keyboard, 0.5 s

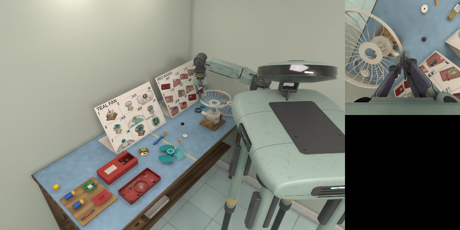R 171 833 1359, 4 100 0, -100 4 5, 4. Base. Camera 1043, 0 58 81, 100 0 0

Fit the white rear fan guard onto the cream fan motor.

> a1 f6 x4
